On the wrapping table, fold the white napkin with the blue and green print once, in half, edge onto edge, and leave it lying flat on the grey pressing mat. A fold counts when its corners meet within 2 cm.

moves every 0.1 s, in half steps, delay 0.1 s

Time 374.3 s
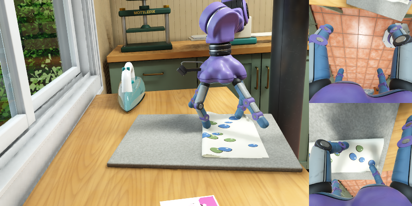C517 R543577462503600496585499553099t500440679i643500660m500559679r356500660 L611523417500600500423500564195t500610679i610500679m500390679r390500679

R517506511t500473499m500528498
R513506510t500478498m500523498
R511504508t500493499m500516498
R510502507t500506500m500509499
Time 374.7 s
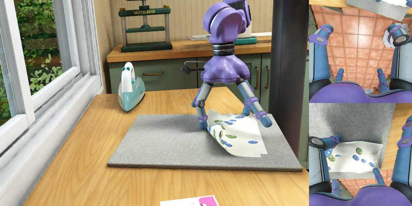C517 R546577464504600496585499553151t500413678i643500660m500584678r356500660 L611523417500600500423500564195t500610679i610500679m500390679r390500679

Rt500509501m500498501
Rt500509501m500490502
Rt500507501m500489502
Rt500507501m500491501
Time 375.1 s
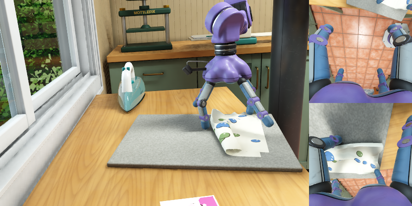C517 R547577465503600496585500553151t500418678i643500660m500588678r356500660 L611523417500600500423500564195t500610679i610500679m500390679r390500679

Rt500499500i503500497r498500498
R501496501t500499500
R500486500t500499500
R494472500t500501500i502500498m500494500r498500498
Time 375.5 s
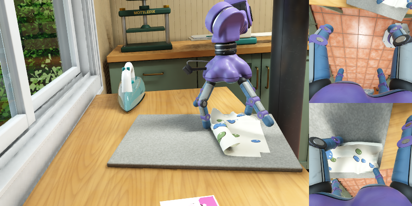C517 R547577465503600496585499553141t500420679i643500660m500580679r357500660 L611523417500600500423500564195t500610679i610500679m500390679r390500679

R489464500t500506500i499500501m500489500r501500501
R482454505t500501500i505500496m500501500r495500496
R473444508i505500496r495500496
R463440512i504500496r496500496
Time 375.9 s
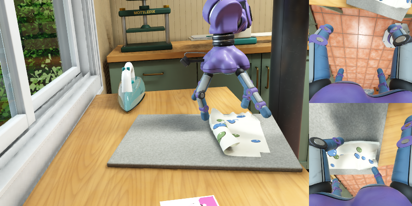C517 R545569465503600496585500553130t500423679i642500661m500573679r358500661 L611523417500600500423500564195t500610679i610500679m500390679r390500679

R455442515
R449444518
R447446521
R449454521
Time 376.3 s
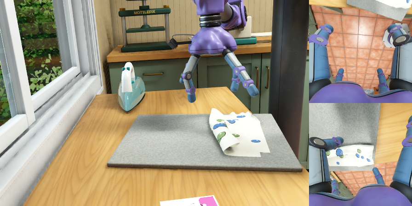C517 R536556468503600495585500553138t500421679i646500658m500579679r354500658 L611523417500600500423500564195t500610679i610500679m500390679r390500679

R457464519
R466472515
R472480512
R485488507
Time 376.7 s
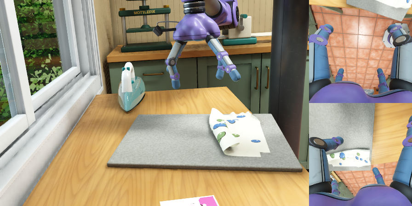C517 R526548472503600496585499553138t500421679i646500657m500579679r354500657 L611523417500600500423500564195t500610679i610500679m500390679r390500679

R494496503
hold
hold
Rt500498500m500501500
Rt500492502m500508502
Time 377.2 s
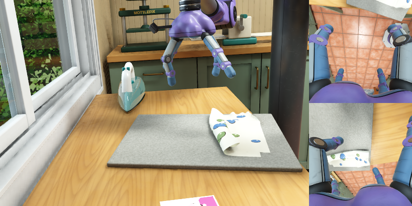C517 R524547473503600496585499553139t500421679i646500657m500579679r354500657 L611523417500600500423500564195t500610679i610500679m500390679r390500679

Rt500481502m500519502
Rt500475500m500521501
Rm500521499
Rt500490499m500514498
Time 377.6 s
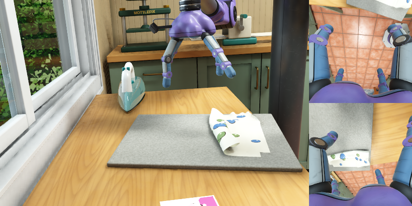C517 R524547473503600496585499553181t500398680i646500657m500599681r354500657 L611523417500600500423500564195t500610679i610500679m500390679r390500679

Rt500495499
hold
Rt500497499
R501502496t500511500m500491500
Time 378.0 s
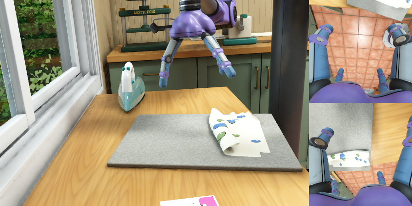C517 R524547473503600496585499553195t500391679i646500657m500610679r354500657 L611523417500600500423500564195t500610679i610500679m500390679r390500679

R507510484499502501500t500513500m500488500
R512518470497506503500t500512500m500489500
R516524460496508501500t500507499m500490499
R517528453496508501500t500505500m500489500
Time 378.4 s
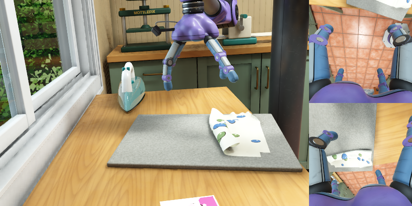C517 R526549469502600495586500551174t500404679i646500657m500597679r354500657 L611523417500600500423500564195t500610679i610500679m500390679r390500679

R519530449494510503500t500504500m500489500
R522532446493510504500t500506500m500488500
R522532446493510504500t500507500m500489500
R523532447494510503500t500508500m500489500
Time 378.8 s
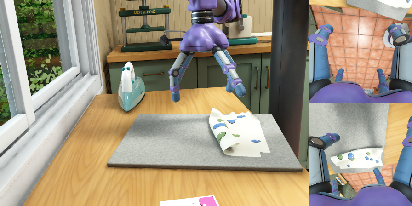C517 R530556458500600492589503545153t500411679i646500657m500583679r354500657 L611523417500600500423500564195t500610679i610500679m500390679r390500679

R520532447493510504500t500508500m500488500
R520530447493510504500t500508500m500488500
R519526454494510503500t500508500m500488500
R515522462494508503500t500508500m500488500
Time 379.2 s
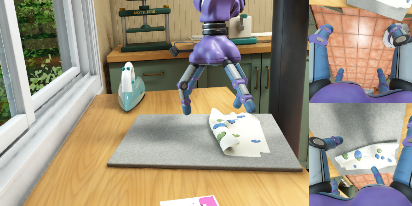C517 R535563447497599489592506538129t500421679i646500657m500569679r354500657 L611523417500600500423500564195t500610679i610500679m500390679r390500679

R511518472494506503500t500508500m500488500
R507512479t500509500m500488500
R503504489t500511500m500488500
Rt500512500m500487500
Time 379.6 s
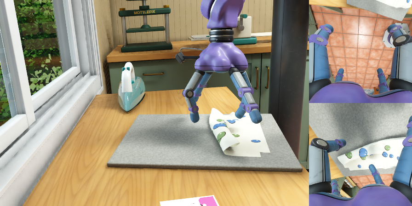C517 R537566441496599488594508534104t500432679i646500657m500555679r354500657 L611523417500600500423500564195t500610679i610500679m500390679r390500679

R500500500t500512500m500487500
Rt500512500m500487500
Rt500513500m500487500
R501508499t500513500m500488500
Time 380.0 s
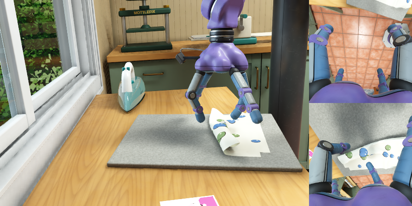C517 R537566441496599487594509534073t500447679i646500657m500540679r354500657 L611523417500600500423500564195t500610679i610500679m500390679r390500679

R503520500t500513500m500494500
R503526500t500513499m500495499
R501526499t500512500
R500524500t500502499i498500502m500494498r502500502
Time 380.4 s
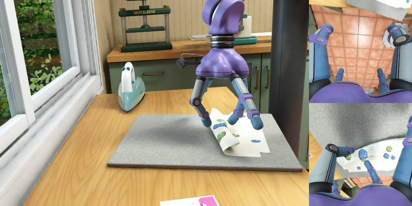C517 R537570441496599487594509534047t500464679i646500657m500531679r354500657 L611523417500600500423500564195t500610679i610500679m500390679r390500679

R500522500t500499500i500500501m500499500r500500501
R500514500t500502499m500498499
Rt500507499i496500503m500495498r504500503
Rt500508498i492500507m500492497r508500507
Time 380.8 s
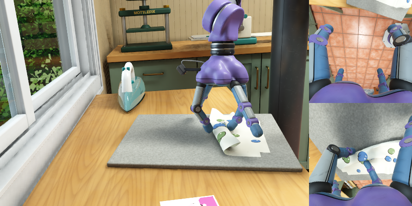C517 R537574441496599487594509534041t500467678i645500658m500528678r355500658 L611523417500600500423500564195t500610679i610500679m500390679r390500679

Rt500499501i502500498m500502501r498500498
Rt500499501i505500496m500506502r495500496
Ri505500496r495500496
Ri505500496m500503501r495500496
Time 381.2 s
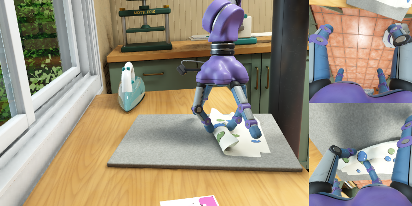C517 R537574441496599487594509534038t500470678i643500661m500528678r357500661 L611523417500600500423500564195t500610679i610500679m500390679r390500679

hold
Ri502500498r498500498
hold
R499504499499500504500
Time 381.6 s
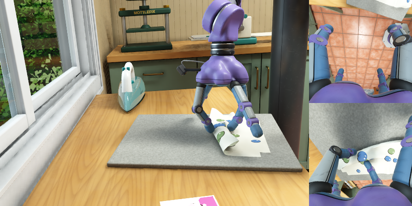C517 R537574441496599487594509534040t500470678i646500658m500530679r354500658 L611523417500600500423500564195t500610679i610500679m500390679r390500679

R493506496497502509500
R487504493497502509500
R483500492499500507500
R479500491499500507500
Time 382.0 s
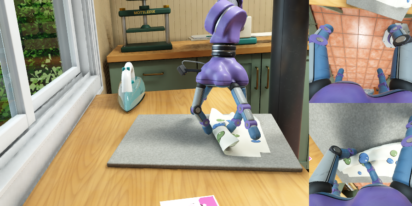C517 R535575440491599486593514533040t500470678i646500658m500530679r354500658 L611523417500600500423500564195t500610679i610500679m500390679r390500679

R483500492
R490500496499500501500
hold
hold
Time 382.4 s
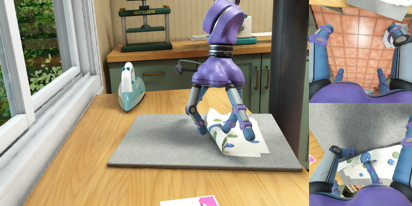C517 R532575439488598485593516533040t500470678i646500658m500530679r354500658 L611523417500600500423500564195t500610679i610500679m500390679r390500679

hold
hold
R506496494499498504500t500497500m500503500
R510490493496494507500t500485500m500515500
R513486493493492510500
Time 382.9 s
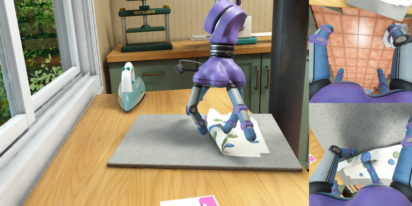C517 R533574438486598484592518534043t500469678i646500658m500531679r354500658 L611523417500600500423500564195t500610679i610500679m500390679r390500679

R514486488490488513500
R519484474488482513500
R521488464486476514500
R516494457485474516500
